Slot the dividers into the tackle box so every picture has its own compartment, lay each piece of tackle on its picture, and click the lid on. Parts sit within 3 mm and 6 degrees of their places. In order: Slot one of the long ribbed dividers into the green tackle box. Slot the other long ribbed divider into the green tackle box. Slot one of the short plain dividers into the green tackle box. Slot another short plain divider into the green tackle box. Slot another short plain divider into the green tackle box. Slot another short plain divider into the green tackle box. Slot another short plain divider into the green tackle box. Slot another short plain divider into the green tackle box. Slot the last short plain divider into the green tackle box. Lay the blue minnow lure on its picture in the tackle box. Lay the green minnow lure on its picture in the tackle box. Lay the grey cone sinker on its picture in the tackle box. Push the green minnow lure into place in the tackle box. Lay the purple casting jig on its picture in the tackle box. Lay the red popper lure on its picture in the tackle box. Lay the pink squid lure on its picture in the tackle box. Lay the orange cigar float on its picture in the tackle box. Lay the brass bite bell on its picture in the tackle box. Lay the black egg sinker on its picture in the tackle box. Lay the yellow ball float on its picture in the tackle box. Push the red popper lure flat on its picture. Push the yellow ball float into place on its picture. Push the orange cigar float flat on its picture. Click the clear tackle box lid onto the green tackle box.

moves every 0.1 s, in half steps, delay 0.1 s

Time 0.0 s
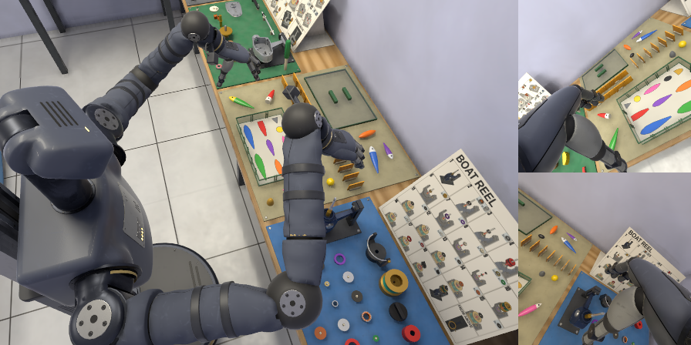C558 R548673363500600500596500530096t515488623i521606624m504606625r487607622l472604602e520652279 L491690448500600500404500470096t515512623i521394624m504394625r487393622l472396602e415700456

hold
R500498500 L500496500
R500490500e500490500 L500490500e500490500
R500478500e500480500 L500480500e498480501
R499468498e500470500 L499470498e497470499
R499462498e499462498 L499460498e500462500
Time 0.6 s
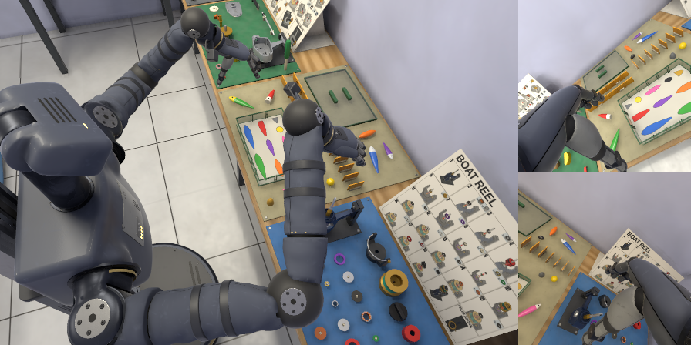C558 R548669363500600500596500530096t515488623i521606624m504606625r487607622l472604602e520650279 L491687448500600500404500470096t515512623i521394624m504394625r487393622l472396602e415698456

R499454498e500456500 L500452500e503456501
R500446500e499452503 L500446500e505452502
R500450500e499452503 L500452500e503454501
R500458500e500456500 L500458500e500458500
R500458500e500458500 L500458500e500458500
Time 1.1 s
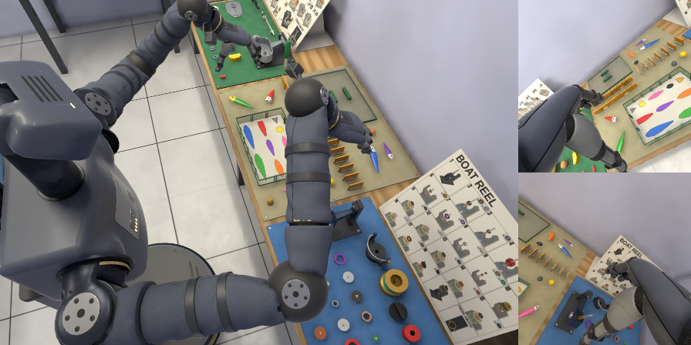C558 R548656363500600500596500530096t515488623i521606624m504606625r487607622l472604602e520636279 L491673448500600500404500470096t515512623i521394624m504394625r487393622l472396602e416684457

R500458500e500458500 L499458498e500458500
R499458498e500458500 L499458498e500460500
R499460498e500460500 L500460500e500460500
R500462500e500462500 L500460500e500462500
R500464500e500462500 L500462500e498462501
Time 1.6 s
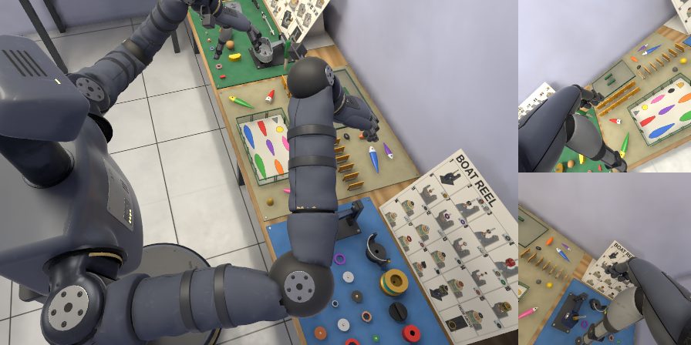C558 R548645363500600500596500530096t515488623i521606624m504606625r487607622l472604602e520625279 L491662448500600500404500470096t515512623i521394624m504394625r487393622l472396602e416673457

R500462500e500462500 L500462500e500462500
R500462500e500462500 L500462500e499462498
R500456500e500458500 L499456498e500458500
R497458499e500458500 L499458498e500458500
R499458498e500460500 L500460500e500460500
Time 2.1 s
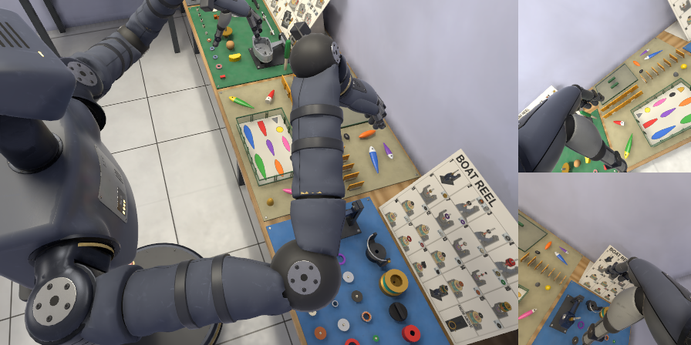C558 R548635363500600500596500530096t515488623i521606624m504606625r487607622l472604602e520616279 L491652448500600500404500470096t515512623i521394624m504394625r487393622l472396602e416664457

R500460500e500460500 L500460500e500460500
R500460500e500460500 L500460500e500460500
R500462500e500460500 L500462500e498462501
R500462500e500462500 L500462500e500462500
R500462500e500462500 L499462498e500462500
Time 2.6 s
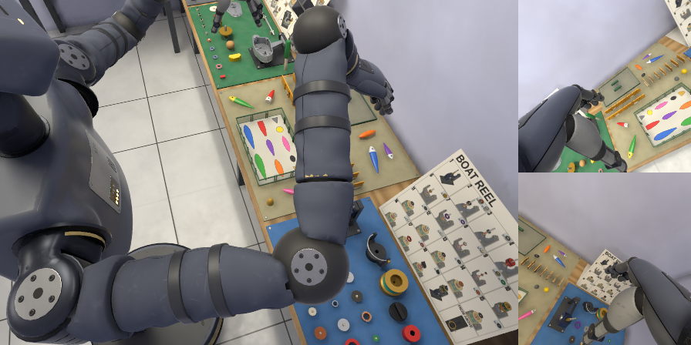C558 R548623363500600500596500530096t515488623i521606624m504606625r487607622l472604602e520603279 L491641448500600500404500470096t515512623i521394624m504394625r487393622l472396602e416651457

R499462498e500462500 L499462498e500462500
R499464498e502464499 L500464500e497464499
R500466500e502464499 L500466500e495464498
R500474500e501468497 L500474500e493470498
R500484500e501480497 L500484500e496482500
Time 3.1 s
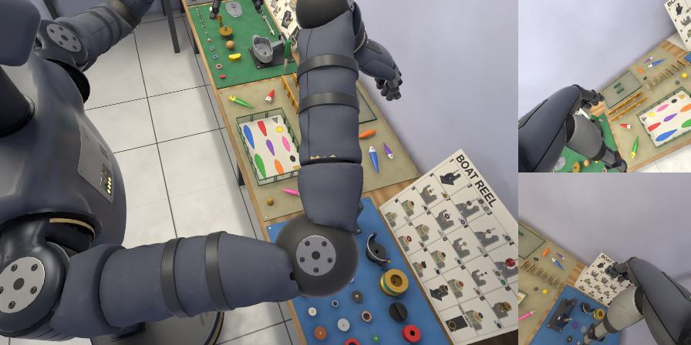C558 R548614363500600500596500530096t515488623i521606624m504606625r487607622l472604602e520594279 L491632448500600500404500470096t515512623i521394624m504394625r487393622l472396602e415642456

hold
R500498500
hold
hold
L497498499
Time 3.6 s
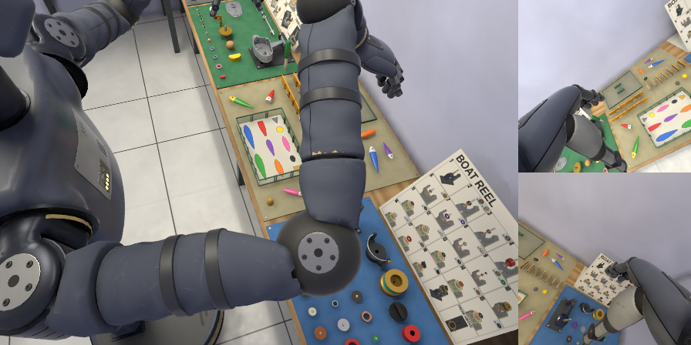C558 R548614363500600500596500530096t515488623i521606624m504606625r487607622l472604602e520593279 L491631448500600500404500470096t515512623i521394624m504394625r487393622l472396602e415641456

B500500501
B500500507
B500500518
B500500531
R498500505 L497500503 B500500543
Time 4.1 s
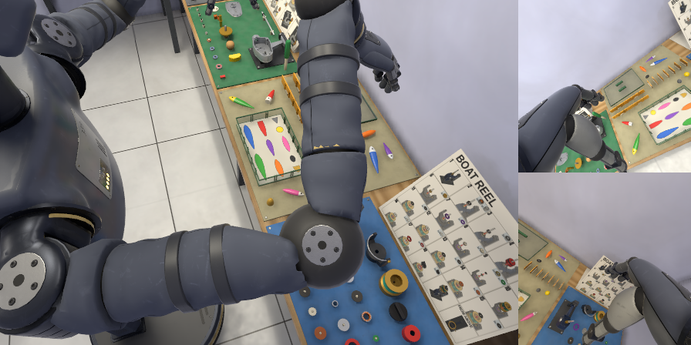C558 R547614367500600500594500533096t515488623i521606624m504606625r487607622l472604602e521593282 L487631450500600500406500467096t515512623i521394624m504394625r487393622l472396602e412641456

L495500504 B500500553
B500500562
R496498501 L496498501 B500500569
B500500574
B500500577
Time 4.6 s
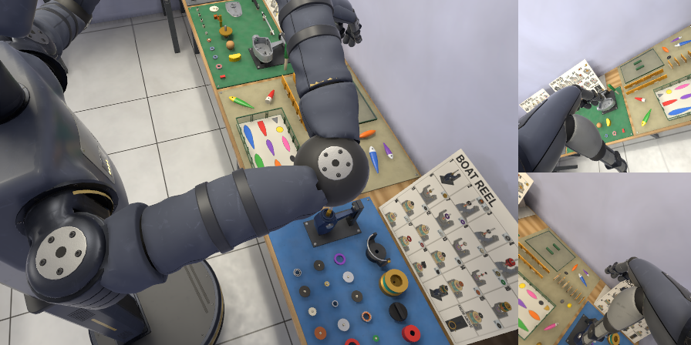C558 R533614398500600500585500553096t515488623i521606624m504606625r487607622l472604602e526593306 L456631465500600500415500447096t515512623i521394624m504394625r487393622l472396602e384641455

B500500578
B500500578
B500500575
B500500571
B500500564
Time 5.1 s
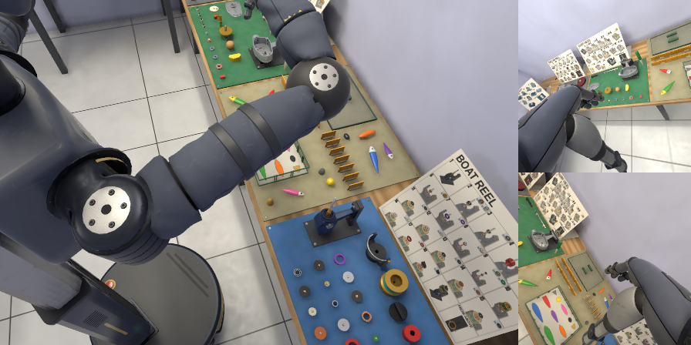C558 R506614430500600500567500575096t515488623i521606624m504606625r487607622l472604602e525593341 L412631474500600500433500425096t515512623i521394624m504394625r487393622l472396602e347641443

B500500555
B500500545
R504500499 L504500499 B500500535
B500500523
R506500498 B500500511
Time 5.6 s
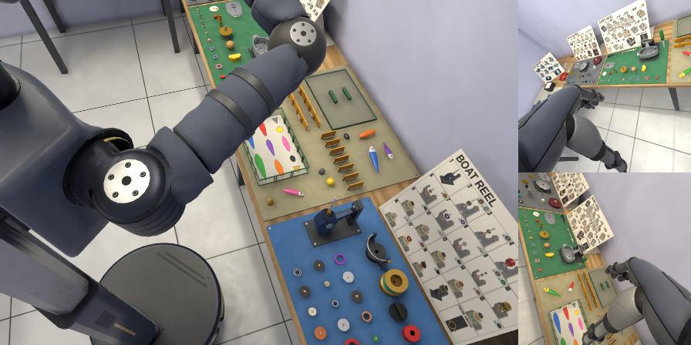C558 R484613447500600500552500585096t515488623i521606624m504606625r487607622l472604602e519593365 L385631472500600500448500415096t515512623i521394624m504394625r487393622l472396602e323641428

L506498500 B504500502
B514500499
B525500499
B536500500
R506506511 B546500500
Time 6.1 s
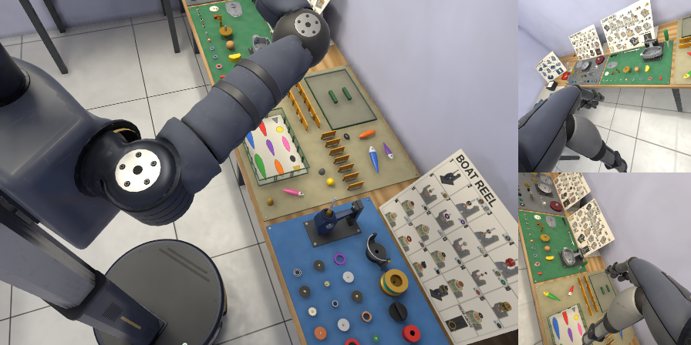C558 R487613452500600501552499586096t515488623i521606624m504606625r487607622l472604602e522593370 L388630477500600500448500414096t515512623i521394624m504394625r487393622l472396602e326641433

B554500499
B560500499
B564500500
B566500500
B565500500
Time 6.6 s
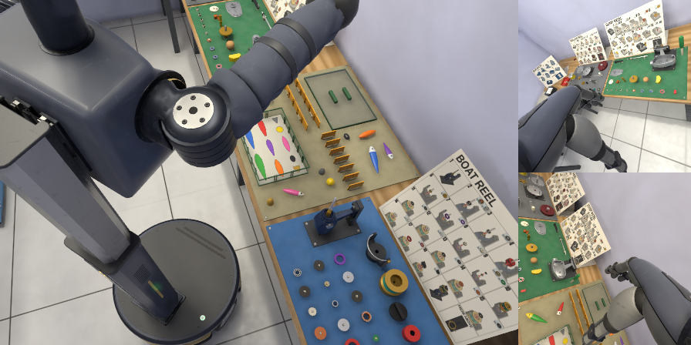C558 R506613482500600500552500586096t515488623i521606624m504606625r487607622l472604602e541593401 L406631508500600500448500414096t515512623i521394624m504394625r487393622l472396602e344641464

B563500500
B558500500
B552500500
B543500500
B534500500
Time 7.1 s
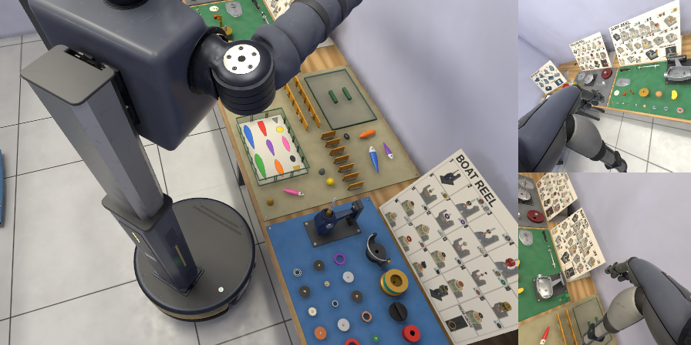C558 R521614507500600500552500586096t515488623i521606624m504606625r487607622l472604602e554593423 L421631532500600500448500414096t515512623i521394624m504394625r487393622l472396602e357641485

B523500500
B511500499
B502500497
L495496491 B500500490
B500500480
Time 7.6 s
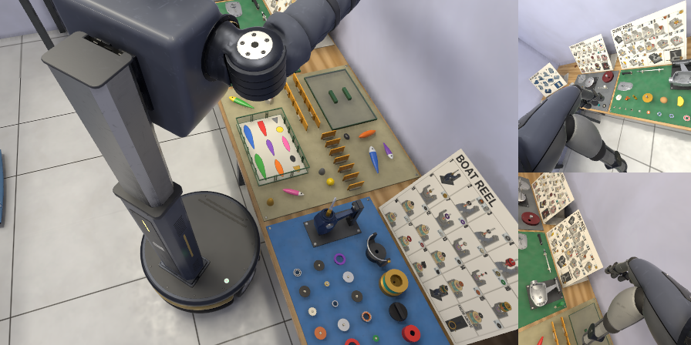C558 R525614513500600500552500585096t515488623i521606624m504606625r487607622l472604602e559593431 L426631539500600500448500415096t515512623i521394624m504394625r487393622l472396602e363641495

L504500500 B500500469
B499500460
R506502500 B500500452
R502498495 L503498497 B500500445
B500500439
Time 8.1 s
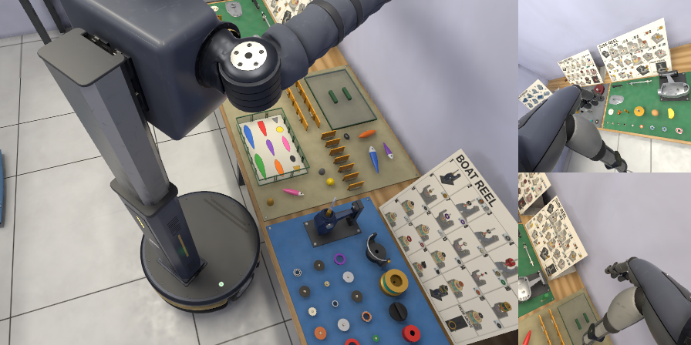C558 R544614498500600500565500576096t515488623i521606624m504606625r487607622l472604602e565593412 L451631540500600500435500424096t515512623i521394624m504394625r487393622l472396602e382641507

R501498497 B500500433
B500500427
R504502499 B500500422
B500500420
B500500419
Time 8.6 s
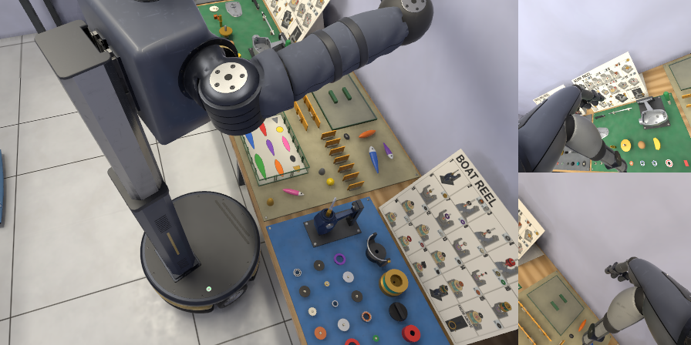C558 R569614471500600500582500558096t515488623i521606624m504606625r487607622l472604602e568593386 L488631535500600500418500442096t515512623i521394624m504394625r487393622l472396602e409641518

B500500418
L499500498 B500500418
B500500420
B500500423
B500500426
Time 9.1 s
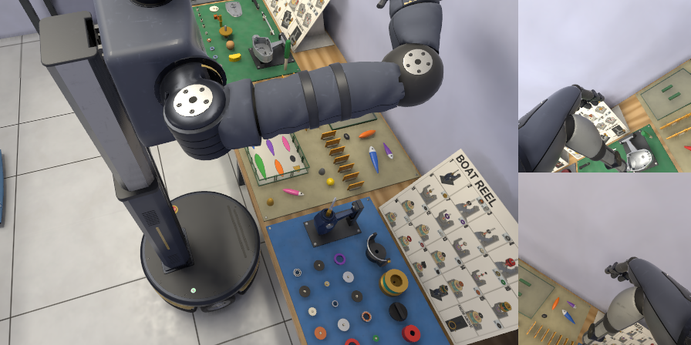C558 R588614430500600500595500531096t515488623i521606624m504606625r487607622l472604602e562593350 L530631515500600500405500469096t515512623i521394624m504394625r487393622l472396602e450641523

B500500431
R498498501 B500500438
L496498501 B500500445
B500500453
B500500461
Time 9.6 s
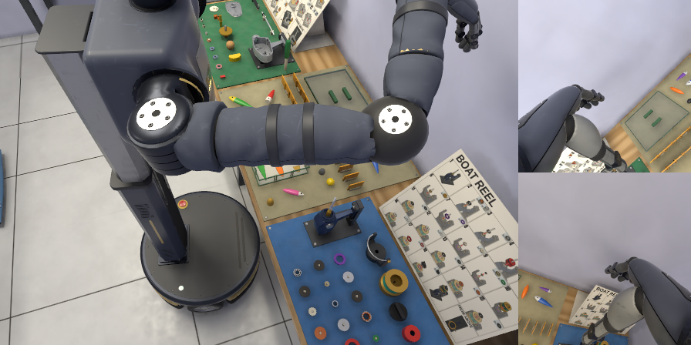C558 R594614396500600500600500508096t515488623i521606624m504606625r487607622l472604602e549593323 L557631492500600500400500492096t515512623i521394624m504394625r487393622l472396602e483641518

R499500503 L499500503 B500500470
B500500479
R499500503 L499500503 B500500489
R498500505 L497500503
hold
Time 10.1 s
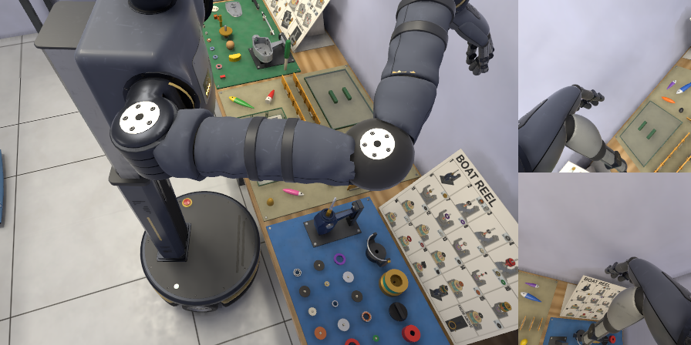C558 R594614384500600500600500499096t515488623i521606624m504606625r487607622l472604602e542593313 L565631482500600500400500501096t515512623i521394624m504394625r487393622l472396602e496641513

hold
hold
R501498497
hold
hold
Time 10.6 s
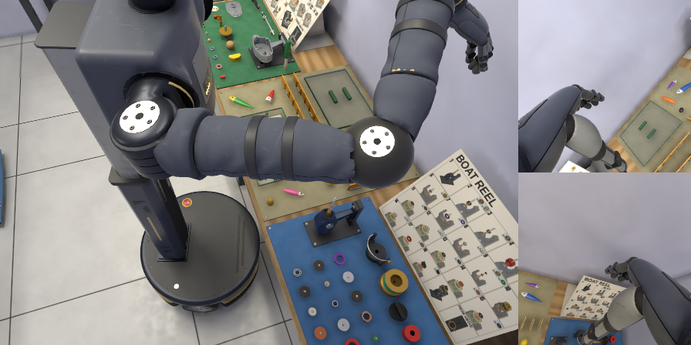C558 R594613384500600500600500499096t515488623i521606624m504606625r487607622l472604602e542593313 L565631483500600500400500501096t515512623i521394624m504394625r487393622l472396602e495641514

hold
hold
Li501500500r500508501l500501501
Li502500500m501500500r500538496l502520507
Lm502500500r502563471l505552499
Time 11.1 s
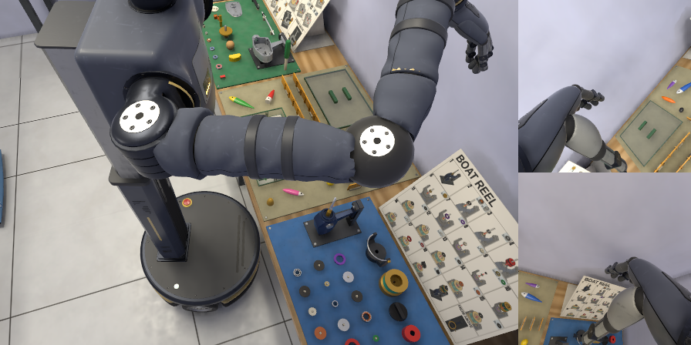C558 R594613384500600500600500499096t515488623i521606624m504606625r487607622l472604602e542593313 L565631483500600500400500501096t515512623i522395624m504394625r487398622l472397603e495641514

Li502500500r502555450l507563471
Lr502528451l505543452
Lr501505472
Ll501500484
Lr500500497l501500498
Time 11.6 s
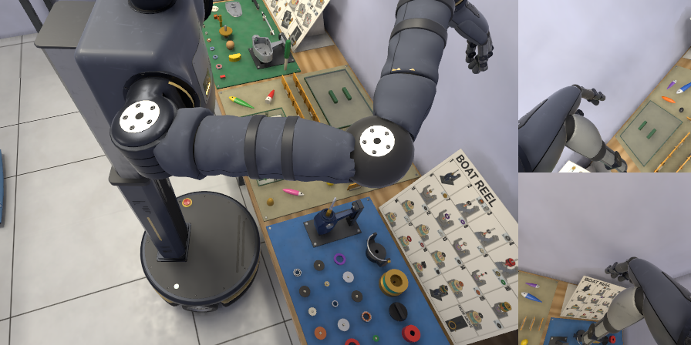C558 R594613384500600500600500499096t515488623i521606624m504606625r487607622l472604602e542593313 L565631483500600500400500501096t515512623i524395624m506394625r490460568l478462563e495641514

L496504500500506500500t500492501i500511501m500508500r500500498l500499497e488498507
L487512501500514500500t500488501i500515501m500512500l500499497e466492517
L478526500500526500500t500488501i500513500m500512500e440490527
L470542501500542500500t500488500i500511500m500512500e426496526
L466560500500556500500t500487500i500512500m500512500
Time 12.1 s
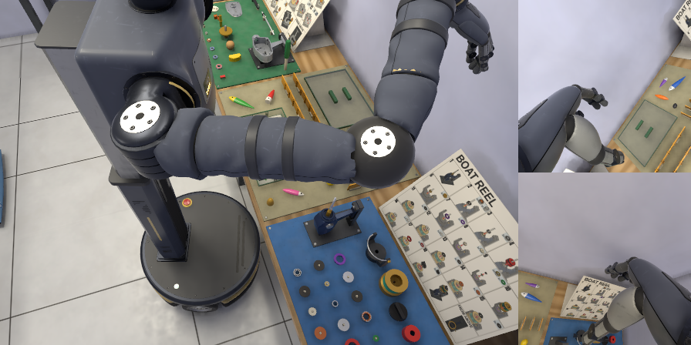C558 R594613384500600500600500499096t515488623i521606624m504606625r487607622l472604602e542593313 L562635483500600500401500515077t515500624i524410625m506406625r490460566l479461560e489639517

L465574498500568500500t500487500i500513500m500512500
L467584498498574501500t500488500i500512500m500512500
L470588501500576500500t500489500i500512500m500512500
L472590500500576500500t500490500i500512500m500512500
L472590500500578500500t500491500i500512500m500512500
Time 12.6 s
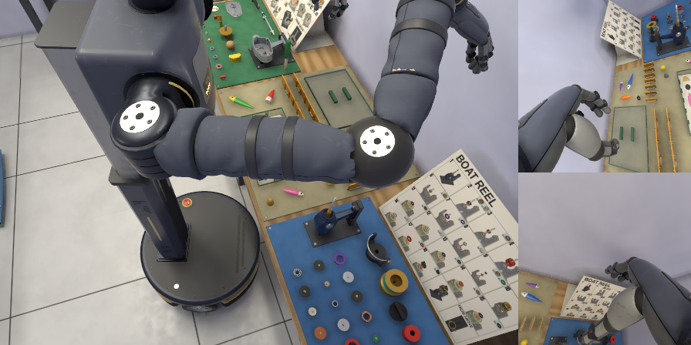C558 R594613384500600500600500499096t515488623i521606624m504606625r487607622l472604602e542593313 L552659483500600500436500576037t515480624i524431626m506427625r490460566l479461560e474653514

L474590499500578500500t500491500i500506500m500511500
L476590498500576500500t500490500i500504500m500505500
L480590499500576500500t500496500m500504500e510490505
L480590499502578499500t500496500e516472515
L479590501502578499500t500496499i499503499m500504499l500500499e523478510
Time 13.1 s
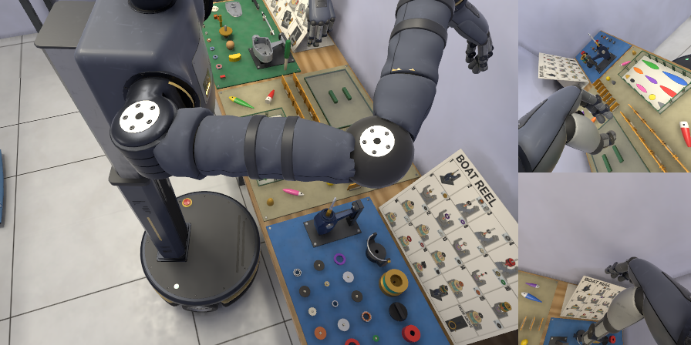C558 R594613384500600500600500499096t515488623i521606624m504606625r487607622l472604602e542593313 L547681482500600500494500600018t515470624i524438626m506437626r490460566l479461560e474654513

L479590501500576500500t500498500i500501500m500501500e532488501
L483590500500576500500i500499500e537490497
L482590498500576500500i500499500e542492493
L482590498500576500500l501500500e542504486
L482592498499576498500e542510482
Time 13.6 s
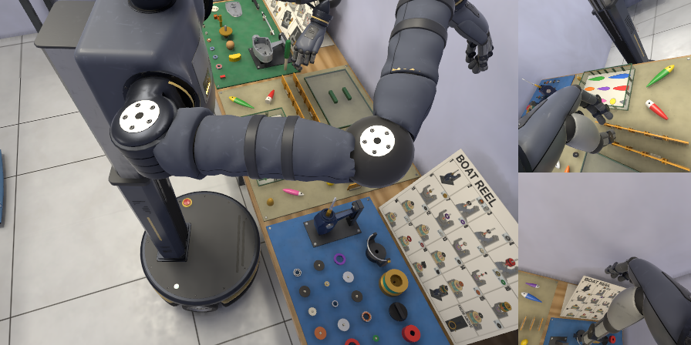C558 R594613384500600500600500499096t515488623i521606624m504606625r487607622l472604602e542593313 L541705482499600500561500579015t515468624i524438625m506438625r490460566l478461559e483651513

L485584499499570498500e535518478
L487570501500560500500e529512480
L489552500500546500500e525506486
L494536500502532499500e515504490
L497520499502518499500
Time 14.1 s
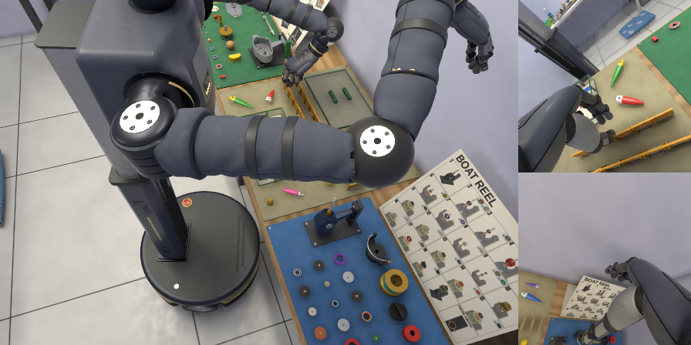C558 R594613384500600500600500499096t515488623i521606624m504606625r487607622l472604602e542593313 L538724483500600500593501536015t515468624i523439625m506438625r490460566l479461559e492653508

L499508498
hold
hold
L501512497
L502528495
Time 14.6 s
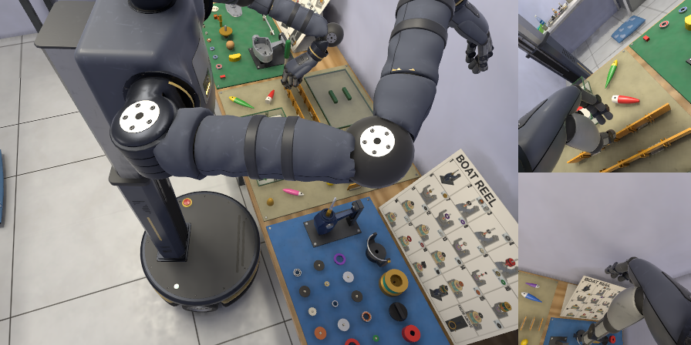C558 R594613384500600500600500499096t515488623i521606624m504606625r487607622l472604602e542593313 L538726482500600500595500531015t515468624i523439625m506438625r490460566l479461559e493654507

L502542493
L500548496
L499544498499500498500
L499536498
L500524500
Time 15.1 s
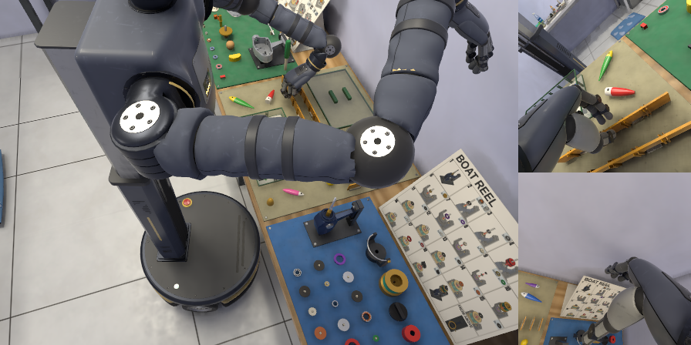C558 R594613384500600500600500499096t515488623i521606624m504606625r487607622l472604602e542593313 L538737481500600500595500531015t515468624i523439625m506438625r490460566l479461559e494659503

L500514500
hold
hold
hold
Lt500495500i500504500m500505500
hold
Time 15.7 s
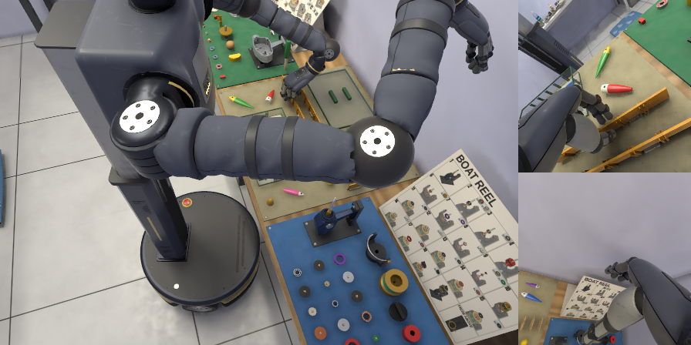C558 R594613384500600500600500499096t515488623i521606624m504606625r487607622l472604602e542593313 L538740481500600500595500531015t515468624i523439625m506438625r490460566l479461559e495660502

Lt500495500i500504500m500505500
Lt500495500i500504500m500506500
Lt500495500i500504500m500505500
Lt500495500i500504500m500505500
L500498500t500500499i500505500m500501499
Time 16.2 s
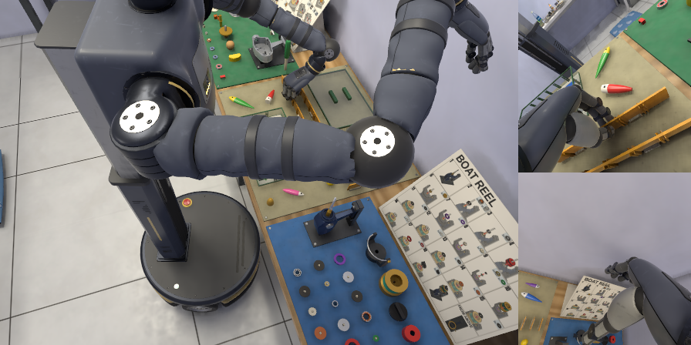C558 R594613384500600500600500499096t515488623i521606624m504606625r487607622l472604602e542593313 L538740481500600500595500531001t515462625i524445625m506446626r490460566l479461559e495660502

L500494500t500495498i500501499m500503498
L500484500t501489496i499502498m500505497r500500498l500500499
L500472500t501483495i499504498m500507497r500500497l500500497
L499456498t502483494i499505498
L499436498t501485495i499506498m499508496r500500497
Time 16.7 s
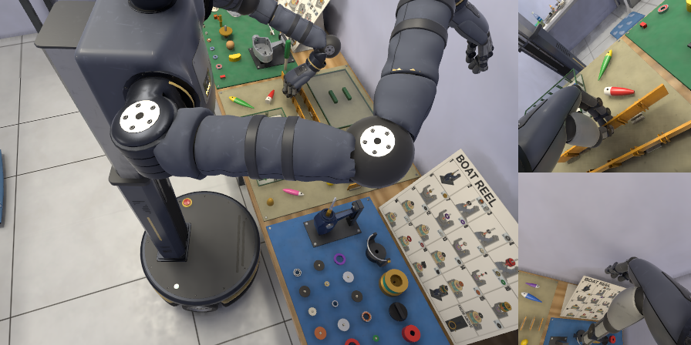C558 R594613384500600500600500499096t515488623i521606624m504606625r487607622l472604602e542593313 L538736481500600500595500531000t515460624i524446625m507446626r490460564l479461557e494659503

L487430477498500501500t501486495i498507497r500500497l501499498
L467442442l501499498
L451462411497500503500r500500497l501499498
L445480399l500500498
L444494397497500503500r500499497l500500498
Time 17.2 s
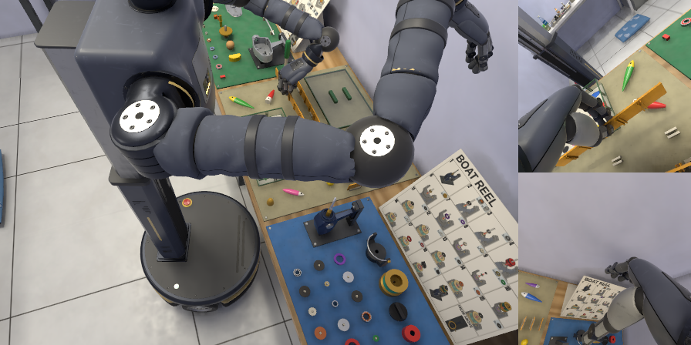C558 R594613384500600500600500499096t515488623i521606624m504606625r487607622l472604602e542593313 L531721468500600499595501531000t515459624i523446625m506447626r490460560l479460554e490655508

L442502398
L444506397496500501500r500499498l500499498
L444512397496500501500
L447518407496500501500
L458520422496500501500r500499499l500499499
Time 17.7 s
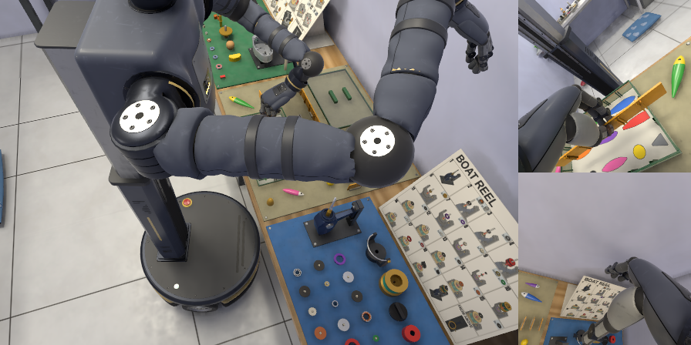C558 R594613384500600500600500499096t515488623i521606624m504606625r487607622l472604602e542593313 L516723440498600497595502531000t515459624i523446625m506447626r490459557l478459552e488664502

L468518444
L479516463
L488512479r499498499
hold
hold
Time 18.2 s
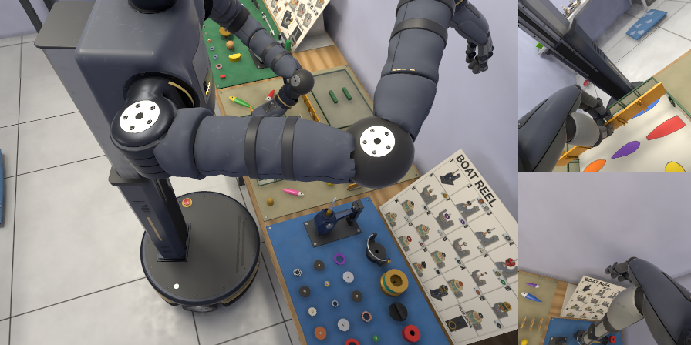C558 R594613384500600500600500499096t515488623i521606624m504606625r487607622l472604602e542593313 L509727429498600496595503530000t515459624i523446625m506447626r490457556l478458551e488670495

hold
L503502501494506500500
L503506503491512499500
L501510504494510500500
L501512502
